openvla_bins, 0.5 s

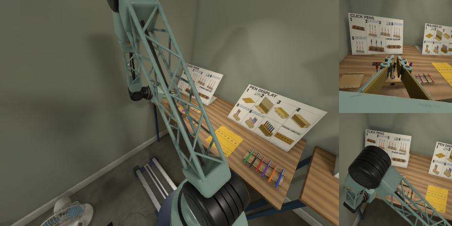R 59 -140 915, 81 -2 59, 49 58 -65, 10. Camera 684, 0 -74 -67

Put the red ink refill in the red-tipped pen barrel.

137 119 122 120 117 137 14
